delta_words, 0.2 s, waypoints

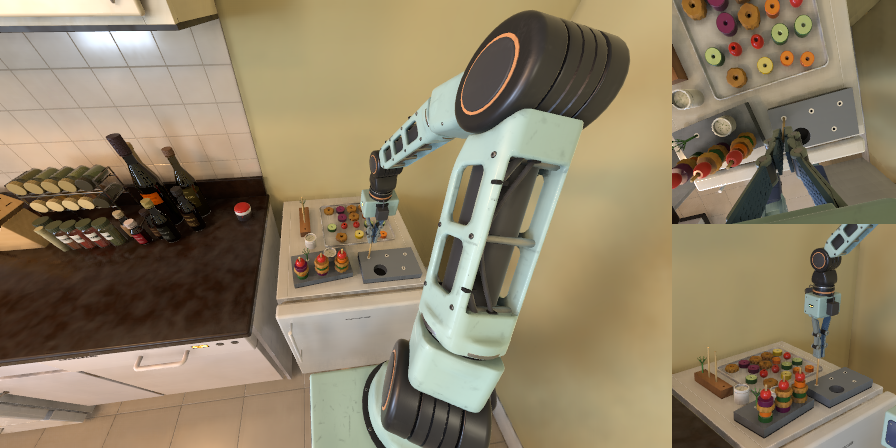R 123 571 495, 0 100 0, 99 0 11, 4. Base. Camera 718, 0 72 70, 100 0 0

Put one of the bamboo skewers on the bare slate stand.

R down 14 tipaway 0 close 4 B500500500
